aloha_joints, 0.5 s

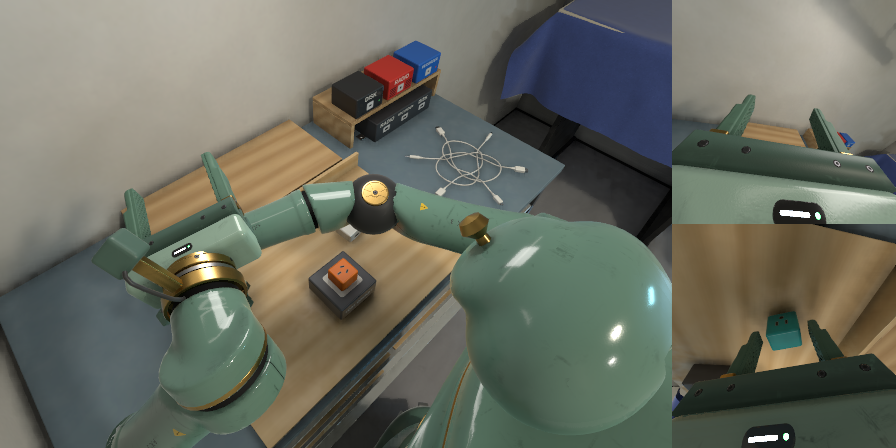R joints 109 -15 -106 46 -118 110 -79, 571 58 54, 5 -20 -98, 97 23 0, 64. L joints 83 17 -24 134 68 -115 87, 512 88 437, 90 -45 0, -43 -87 23, 77. Torso joints 233. Base. Camera 207 201 737, 37 -48 -80, -78 -62 1
[1.452, 0.301, -0.424, 2.341, 1.185, -2.015, 1.519, 0.70, 1.895, -0.268, -1.848, 0.807, -2.052, 1.921, -1.376, 0.58, 0.233, 0.000, 0.000, 0.000]

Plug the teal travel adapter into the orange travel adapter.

[1.452, 0.301, -0.424, 2.341, 1.185, -2.015, 1.520, 0.70, 1.849, -0.248, -1.858, 0.828, -2.066, 1.872, -1.341, 0.58, 0.233, 0.000, 0.000, 0.000]
